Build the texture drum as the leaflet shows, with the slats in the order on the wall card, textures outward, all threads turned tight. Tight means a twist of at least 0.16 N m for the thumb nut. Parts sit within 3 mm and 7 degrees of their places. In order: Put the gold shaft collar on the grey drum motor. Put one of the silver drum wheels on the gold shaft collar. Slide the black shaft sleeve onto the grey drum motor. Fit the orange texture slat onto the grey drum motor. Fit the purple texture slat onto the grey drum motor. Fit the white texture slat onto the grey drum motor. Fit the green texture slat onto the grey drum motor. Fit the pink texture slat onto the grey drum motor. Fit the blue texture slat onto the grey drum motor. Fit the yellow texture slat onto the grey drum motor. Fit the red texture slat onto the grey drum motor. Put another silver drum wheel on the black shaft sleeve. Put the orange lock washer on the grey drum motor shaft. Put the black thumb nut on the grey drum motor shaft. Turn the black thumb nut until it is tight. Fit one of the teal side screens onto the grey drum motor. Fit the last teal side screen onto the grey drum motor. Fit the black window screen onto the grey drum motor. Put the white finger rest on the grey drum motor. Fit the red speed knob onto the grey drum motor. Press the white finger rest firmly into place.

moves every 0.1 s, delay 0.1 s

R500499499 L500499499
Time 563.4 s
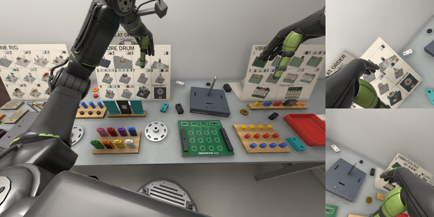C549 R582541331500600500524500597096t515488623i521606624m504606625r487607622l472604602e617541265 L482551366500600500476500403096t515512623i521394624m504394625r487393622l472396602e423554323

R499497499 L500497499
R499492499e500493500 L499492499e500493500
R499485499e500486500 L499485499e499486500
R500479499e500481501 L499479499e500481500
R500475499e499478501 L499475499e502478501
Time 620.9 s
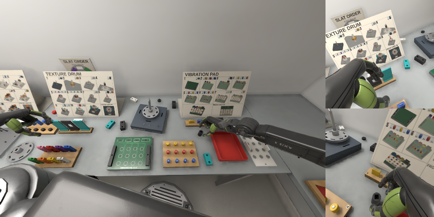C549 R556637329459591493483500599027t515517624i515576625m507543574r490540566l479539559e624565254 L368601309538593500498500400044t515483624i524424625m506424625r490460566l479461560e374550216

L494498495500499500500
L498498498
hold
hold
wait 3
L502500501
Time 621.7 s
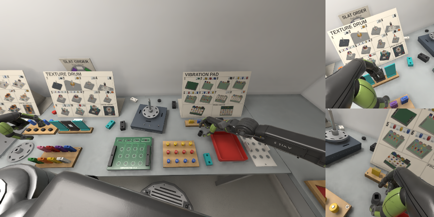C549 R556638329459591493483500599027t515517624i515576625m507543574r490540566l479539559e624565254 L364601307538593501501500400044t515483624i524424625m506424625r490460566l479461560e375551214

hold
L502499500
hold
hold
R501504500
R501508500501500501500
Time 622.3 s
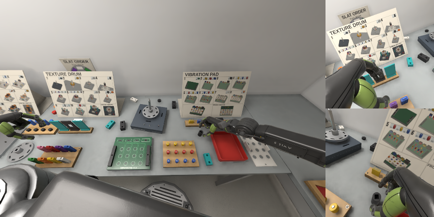C549 R556638329459591493483500599027t515517624i515576625m507543574r490540566l479539559e624565254 L364601307538593501501500400044t515483624i524424625m506424625r490460566l479461560e375551214

R501509499
R500509499
R500508500
R501508500
R501505499
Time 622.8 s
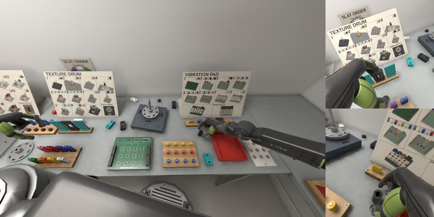C549 R556643330458590493483499599027t515517624i515576625m507543574r490540566l479539559e623568255 L364601307538593501501500400044t515483624i524424625m506424625r490460566l479461560e375551214

hold
hold
R501499500
Rt500505500i500495500
hold
Ri500495500
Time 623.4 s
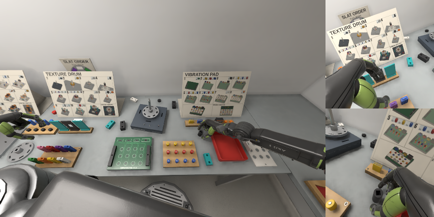C549 R556644329458590493483499599023t515520624i515573625m507543574r490540566l479539559e623569255 L364601307538593501501500400044t515483624i524424625m506424625r490460566l479461560e375551214

Rt500504500i500495500
Ri500495500
Rt500504500i500495500
Rt500504500i500495500
Rt500504500i500495500
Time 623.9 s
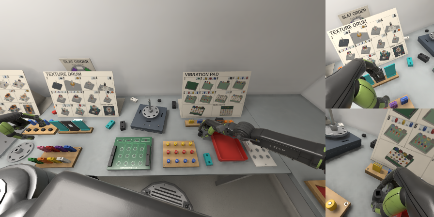C549 R556644329458590493483499599014t515525624i515566625m507543574r490540566l479539559e623569255 L364601307538593501501500400044t515483624i524424625m506424625r490460566l479461560e375551214

Rt500504500i500495500
Rt499500500i500499500
Rt500509498i501490497m500500499r500500499l500500499
Rt501519494i503481493m500500497r500500497l500500497
Rt503526491i505476490l501500497
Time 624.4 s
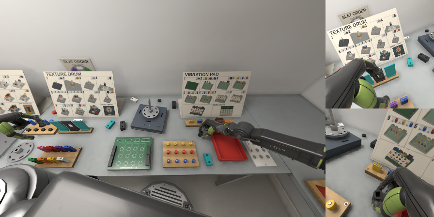C549 R556644329458590493483499599010t515528624i515562625m507543574r490540565l479539559e623569255 L364601307538593501501500400044t515483624i524424625m506424625r490460566l479461560e375551214

Ri504477490m500500497r500500497
Ri501475489m500500497r500500497l501501498
Rt507523492m500500497l500500498
Ri505476490m500500497r499500497l500500498
Rt505525491m500500497l500500498
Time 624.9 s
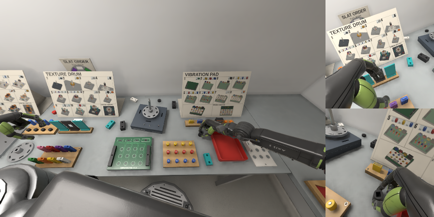C549 R556644329458590493483499599008t515529624i515561625m507543569r491540561l479540555e623569255 L364601307538593501501500400044t515483624i524424625m506424625r490460566l479461560e375551214

Rt503525491m500500497r500501497l500501498
R501495500
R501486500t502525491m500500497r500501498l500501498
R501478500
R501474500e504485498
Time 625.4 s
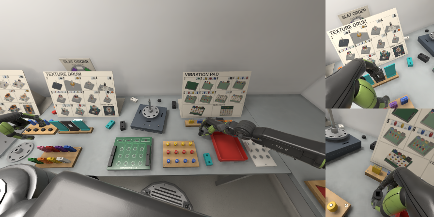C549 R556640330458590493483499599008t516529624i516561625m507544564r490541557l479541552e624567254 L364601307538593501501500400044t515483624i524424625m506424625r490460566l479461560e375551214

R499472500m500501499r500501499l500501499
R496472501500501500500
R492473503500503500500
R488476505500504500500
R482478507500505500500
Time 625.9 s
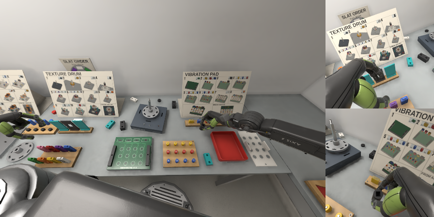C549 R553625331458591495486499599009t516529624i516561625m507545563r490542556l478542551e625561254 L364601307538593501501500400044t515483624i524424625m506424625r490460566l479461560e375551215

R476479509500507500500
R472480512500509500500
R468481514500510501500
R467481515500511501500
R468482515500511500500
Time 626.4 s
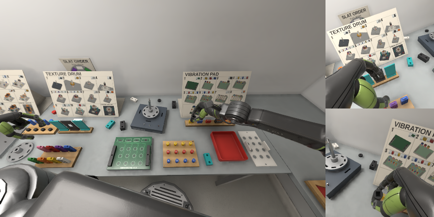C549 R538615337457590501502499600009t516529624i516561625m507545563r490542556l478542551e620561263 L364601307538593501501500400044t515483624i524424625m506424625r490460566l479461560e375551214

R468481514500511500500
R469480512500511500500
R468480512500510500500e471492530
R468480513501510500500e467490530
R467481513501511500500
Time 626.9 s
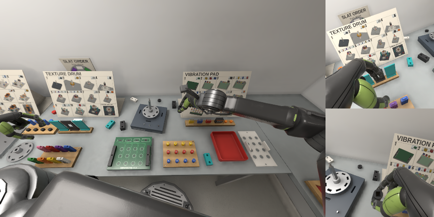C549 R520604345458590510522500598009t516529624i516561625m507545563r490542556l478542551e606560280 L364601307538593501501500400044t515483624i524424625m506424625r490460566l479461560e375550214

R467483513500510500500
R469486513500509500500
R471489513500508500500
R472492512500507500500t501525491r499501499
R473495512500507500500
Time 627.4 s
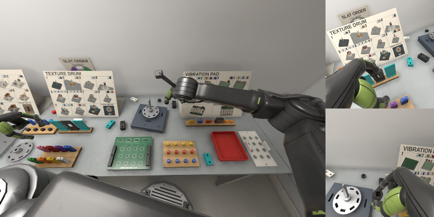C549 R503597353461591517539500592009t516529624i516561625m507545563r490542556l478542551e586555293 L365601307538593501501500400044t515483624i524424625m506424625r490460566l479461560e375550214

R473497513501507500500
R472498513501506500500
R472498513500506500500
R472499513500506500500
R475500511501505500500
